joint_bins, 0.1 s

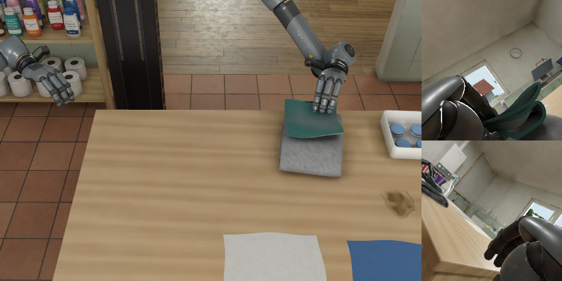R joints 73 64 -130 100 -92 -50 173, 466 -108 911, 43 48 -77, 51 57 64, 30, tips 17 24 123, 26 70 125, 6 70 125, -15 71 121. L joints 15 55 -35 25 15 72 51, 539 607 945, 75 -29 -59, -56 20 -80, 8, tips 17 -32 124, 24 -56 126, 6 -57 125, -13 -51 122. Torso joints 757. Camera 1507 310 1803, -70 0 -71, 0 100 0

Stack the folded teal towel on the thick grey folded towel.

128 128 128 128 128 128 128 81 128 128 128 128 128 128 128 128 128 128 128 128 126 129 129 131 128 127 128 18 128 127 128 127 131 127 128 131 128 128 128 128 128
